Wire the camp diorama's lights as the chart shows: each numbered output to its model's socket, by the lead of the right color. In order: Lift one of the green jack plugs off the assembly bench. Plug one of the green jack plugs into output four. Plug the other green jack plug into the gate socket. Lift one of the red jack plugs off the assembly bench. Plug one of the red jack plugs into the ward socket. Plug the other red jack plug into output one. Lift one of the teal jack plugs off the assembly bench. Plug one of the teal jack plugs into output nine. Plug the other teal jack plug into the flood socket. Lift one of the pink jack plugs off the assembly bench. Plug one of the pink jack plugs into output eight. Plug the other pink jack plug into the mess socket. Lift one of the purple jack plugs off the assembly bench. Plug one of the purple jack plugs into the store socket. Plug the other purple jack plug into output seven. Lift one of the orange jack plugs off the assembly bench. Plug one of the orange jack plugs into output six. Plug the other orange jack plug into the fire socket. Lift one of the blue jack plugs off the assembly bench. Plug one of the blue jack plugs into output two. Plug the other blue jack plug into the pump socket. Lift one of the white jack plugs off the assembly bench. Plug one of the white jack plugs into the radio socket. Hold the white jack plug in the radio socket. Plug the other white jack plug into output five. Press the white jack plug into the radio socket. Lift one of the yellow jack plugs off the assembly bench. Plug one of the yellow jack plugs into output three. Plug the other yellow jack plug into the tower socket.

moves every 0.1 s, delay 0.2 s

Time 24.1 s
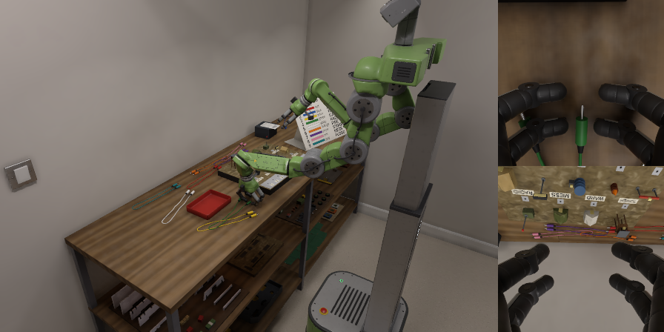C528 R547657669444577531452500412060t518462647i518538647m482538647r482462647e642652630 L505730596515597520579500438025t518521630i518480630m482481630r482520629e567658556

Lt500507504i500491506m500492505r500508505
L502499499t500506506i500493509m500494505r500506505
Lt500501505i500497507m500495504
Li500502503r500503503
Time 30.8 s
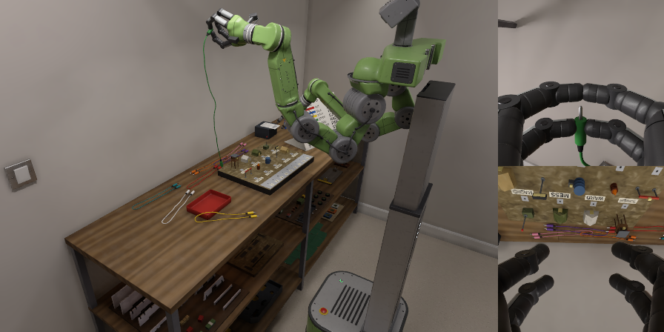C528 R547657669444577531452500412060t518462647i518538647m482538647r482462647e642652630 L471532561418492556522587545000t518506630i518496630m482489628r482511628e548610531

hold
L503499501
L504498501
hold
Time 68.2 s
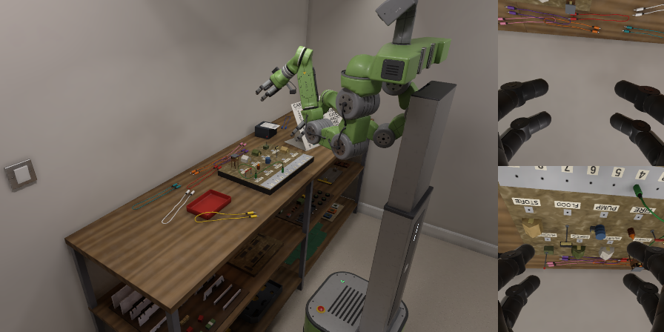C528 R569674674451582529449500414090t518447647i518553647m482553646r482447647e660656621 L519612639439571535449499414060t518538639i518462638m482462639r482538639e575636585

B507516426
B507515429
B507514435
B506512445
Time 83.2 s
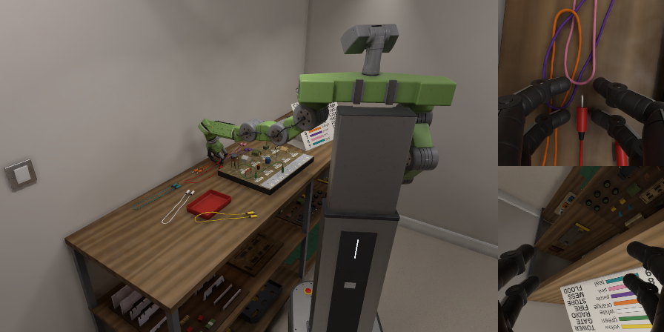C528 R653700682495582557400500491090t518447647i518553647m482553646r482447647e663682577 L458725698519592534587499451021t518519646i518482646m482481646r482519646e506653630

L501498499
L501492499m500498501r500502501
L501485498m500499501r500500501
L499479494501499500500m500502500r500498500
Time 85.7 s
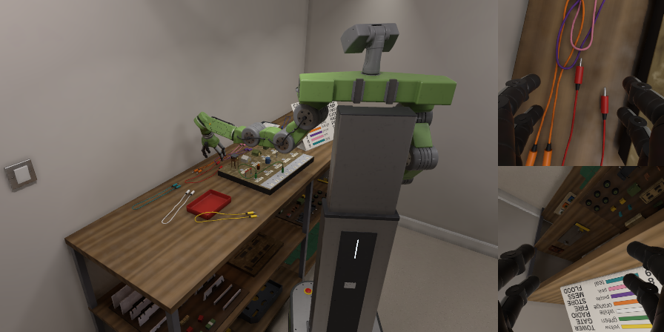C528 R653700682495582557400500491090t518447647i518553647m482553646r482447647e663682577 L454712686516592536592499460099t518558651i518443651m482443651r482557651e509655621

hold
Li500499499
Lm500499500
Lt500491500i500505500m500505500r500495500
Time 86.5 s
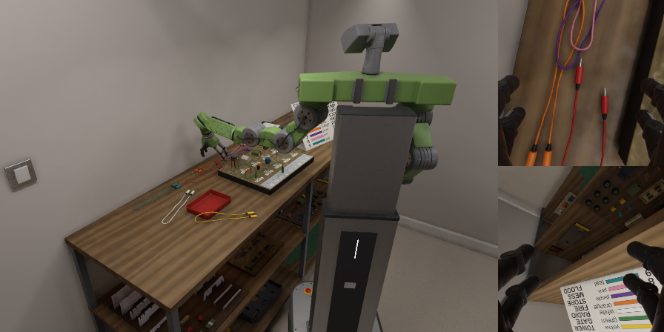C528 R653700682495582557400500491090t518447647i518553647m482553646r482447647e663682577 L454712686516592536592499460114t518564647i518434647m482435647r482566647e509655621

Lt500495500i500511500m500511500r500490500
Lt500495500i500512500m500512500r500488500
Lt500494500i500512498m500513498r500488499
Lt500492500i500512494m500512494r500489495
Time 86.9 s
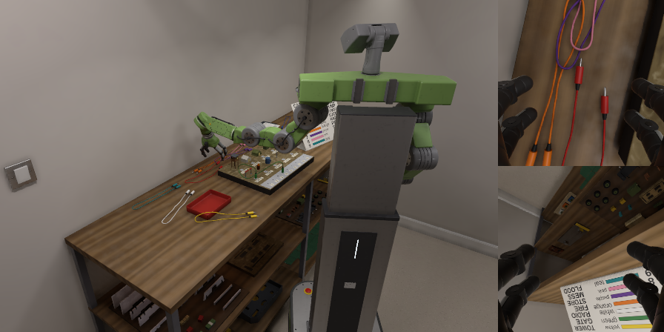C528 R653700682495582557400500491090t518447647i518553647m482553646r482447647e663682577 L454712686516592536592499460094t518557646i518447647m482447647r482554647e509655621

Lt500492500i500513488m500513488r500488489
Lt500492499i500513486m500512486r500487485
Lt500492496i500511490m500511490r500488489
Lt500491492i500510495m500510495r500489494
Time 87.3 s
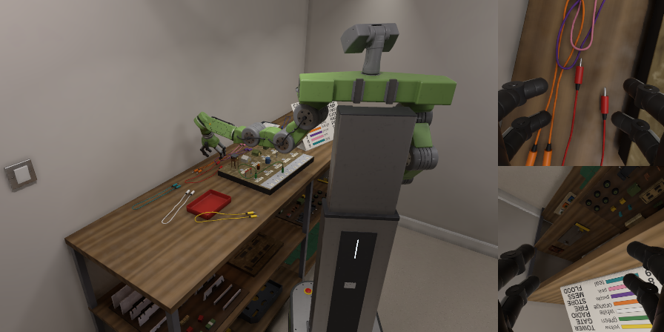C528 R653700682495582557400500491090t518447647i518553647m482553646r482447647e663682577 L454712686516592536592499460068t518548646i518463638m482464638r482538640e509655621

Lt500490488i500510498m500510498r500490498
Lt500488488i500506499m500506499r500494499
Lt500490492i500505500m500505500r500494500
Lt500492496i500504500m500504500r500495500
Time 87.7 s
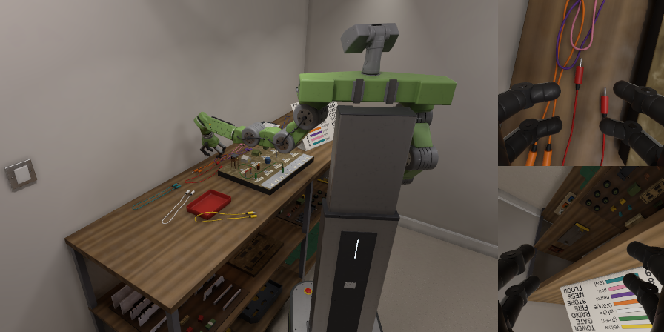C528 R653700682495582557400500491090t518447647i518553647m482553646r482447647e663682577 L454712686516592536592499460043t518535636i518476631m482476631r482525631e509655621

Lt500493499r500496500
Lt500493500
hold
Lt500496500
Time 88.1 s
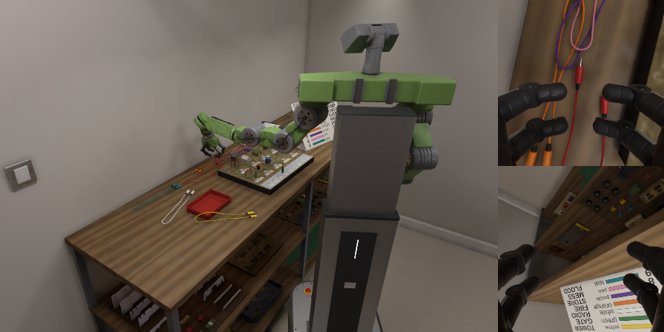C528 R653700682495582557400500491090t518447647i518553647m482553646r482447647e663682577 L454712686516592536592499460028t518524631i518480631m482480631r482519631e509655621

Lt500500499i500503499m500503499r500497499
Lt500499500i500501500m500501500r500500499
Lt500499500m500499500r500501500
Li500499500m500499500
hold
Li500499500
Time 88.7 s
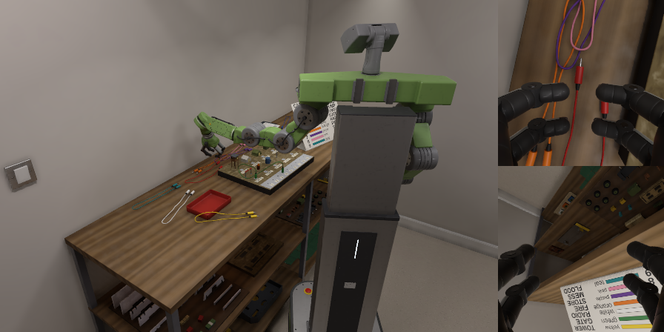C528 R653700682495582557400500491090t518447647i518553647m482553646r482447647e663682577 L454712686516592536592499460022t518519631i518482630m482481630r482519630e509655621

L504505507
L509518520500502501500
L513528529500504501500
R501500500 L512530530500504501500
L509525523501503501500
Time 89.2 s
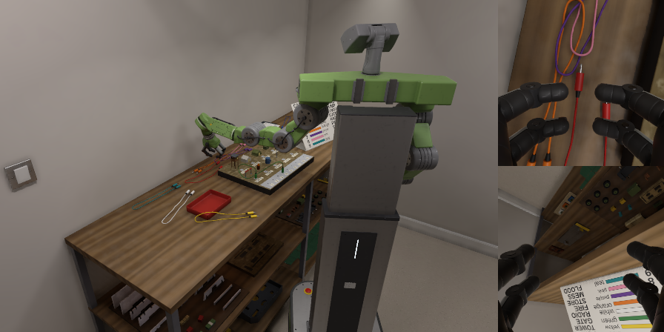C528 R653700681495582557400500491090t518447647i518553647m482553646r482447647e663682577 L455715690517592535591499459022t518519631i518481630m482481630r482519630e509655624

L505516511
L502511502
L501510499
L501508498
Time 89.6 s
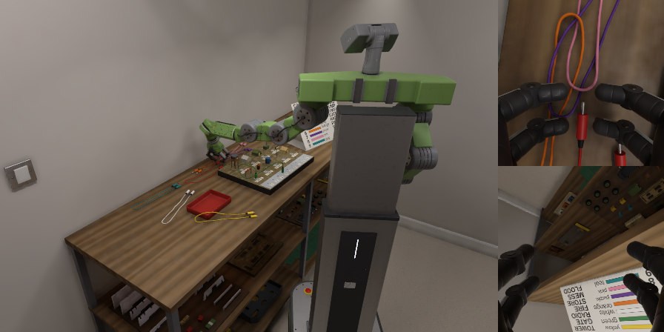C528 R653700682495582557400500491090t518447647i518553647m482553646r482447647e663682577 L459727700518592535589499455022t518519631i518481630m482481630r482519630e507654631

L502504498m500499501
hold
Lr500500501
Lm500499502
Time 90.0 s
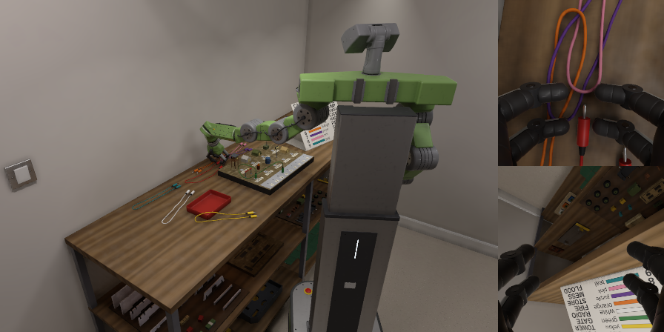C528 R653700681495582557400500491090t518447647i518553647m482553646r482447647e663682577 L459729700517592535589501455022t518519631i518481630m482482629r482519630e507654631

Lt500495500i500505500m500503501r500496501
Lm500504501
Lr500495500
Lt500497500i500505500m500504501r500495500
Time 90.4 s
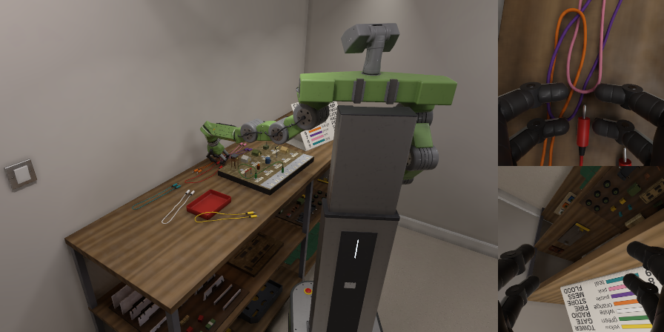C528 R653700682495582557400500491090t518447647i518553647m482553646r482447647e663682577 L459729700517592535589501455021t518518631i518482630m482482630r482519630e507654631

Lt500497500i500505500m500504501r500495500
Lt500497500i500505500m500499501r500496500
Lt500497500i500505500r500495500
Lt500496500i500505500r500501500
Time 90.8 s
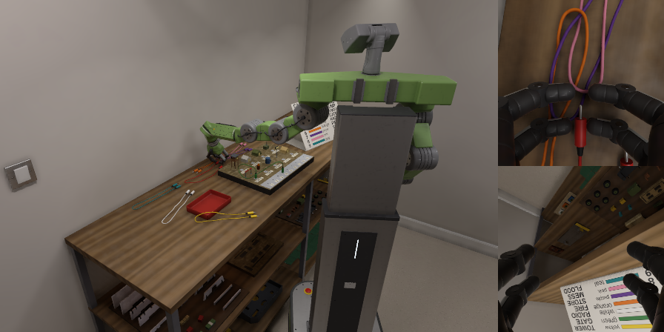C528 R653700682495582557400500491090t518447647i518553647m482553646r482447647e663682577 L458729700517592535589501455009t518513631i518488630m482484630r482513630e507654631

Lt500496500i500505500r500501500
Lt500496500i500505500
Lt500496500i500505500m500499501
Lt500496500i500505500
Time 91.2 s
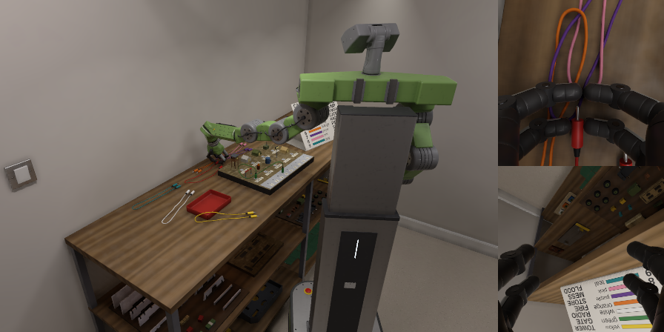C528 R653700682495582557400500491090t518447647i518553647m482553646r482447647e663682577 L459729700517592535589501455001t518509631i518493631m482483630r482510630e507654631

Lt500495499i500505499
Lt500494499
Lt500494498i500505498
Lt500498497i500505497m500500501r500499500
Lt500495495i500510494m500505499r500495498
Lt500492494i500514491m500509497r500491496
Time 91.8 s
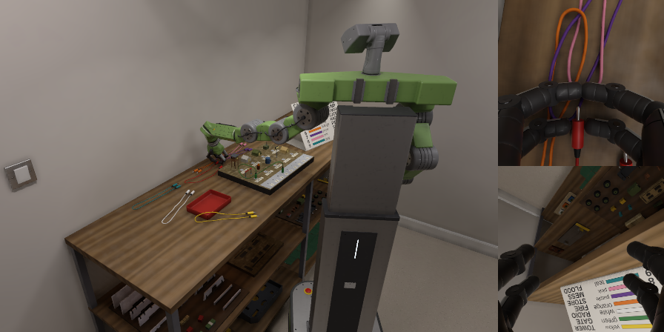C528 R653700682495582557400500491090t518447647i518553647m482553646r482447647e663682577 L459729700517592535589501455000t518506633i518494633m482483629r482511630e507654631

Lt500489493i500516489m500512495r500488494
Lr500490495
Lt500490493
hold
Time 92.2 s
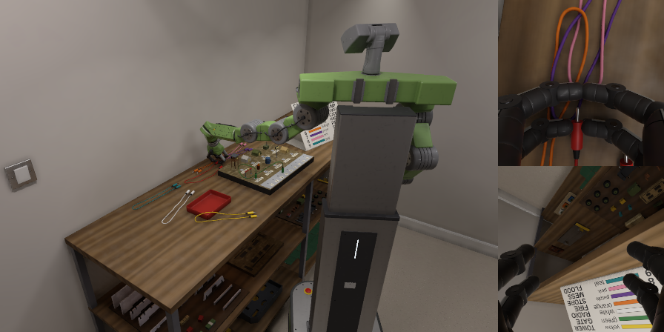C528 R653700682495582557400500491090t518447647i518553647m482553646r482447647e663682577 L459729700517592535589501455000t518506632i518495632m482485628r482508629e507654631

hold
hold
hold
L502497498
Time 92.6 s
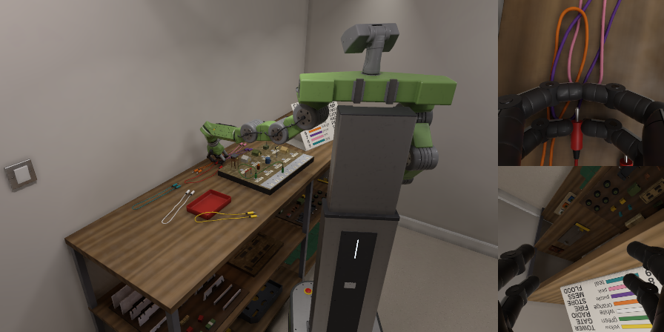C528 R653700682495582557400500491090t518447647i518553647m482553646r482447647e663682577 L459729700517592535589501455000t518506632i518495632m482485628r482508629e507654631

L502492498
L502488498
L502487499
L502492499
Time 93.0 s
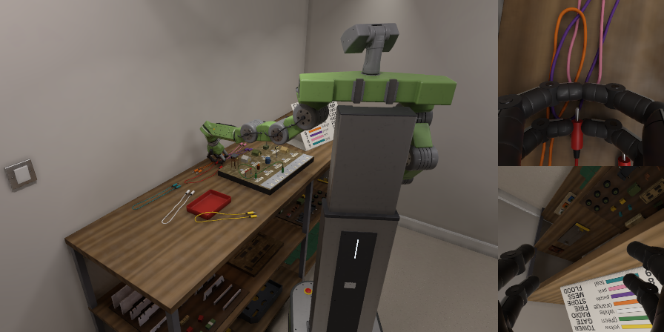C528 R653700682495582557400500491090t518447647i518553647m482553646r482447647e663682577 L459728700517592535589500455000t518506632i518495632m482486629r482508629e508654631

hold
hold
hold
L501498499
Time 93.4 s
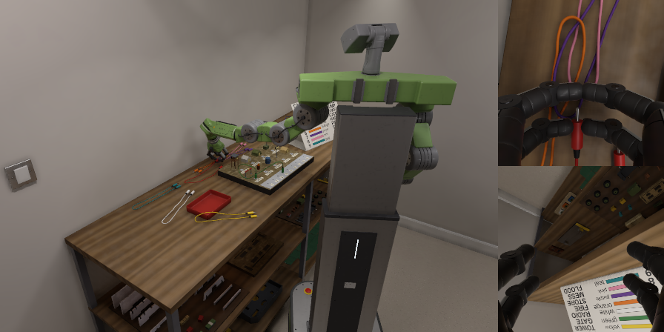C528 R653700682495582557400500491090t518447647i518553647m482553646r482447647e663682577 L459725700517592535589500455000t518506632i518495632m482486629r482508629e508654630

hold
R501498499 L501496498
R501492499e500491500 L501491498e500495501
R501484499e500483500 L501483499e499486501
